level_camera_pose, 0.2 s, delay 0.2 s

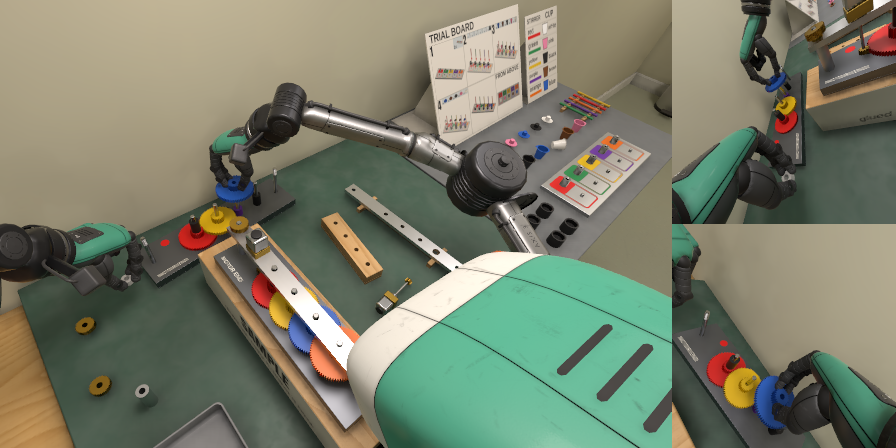R -157 509 540, -4 100 2, -90 -4 44, 17, tips 14 33 124, 23 64 126, 6 66 126, -10 42 59, -21 41 53. L -295 539 336, 1 100 2, -33 2 -94, 7, tips 14 -32 125, 24 -51 125, 6 -58 126, -10 -43 56, -22 -42 51. Base. Camera 621, 6 75 66, 100 -8 0
R461627385496600502410496544017t500500500i500500500m500500500r500500500l500500500 L426635334501600502467502406007t500500500i500500500m500500500r500500500l500500500 B500500500

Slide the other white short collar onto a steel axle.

R461627385496600502410496544001t501506498i499495499m500499500 L422634337500600502460502408000t500491498i499502500m499508496l501500501
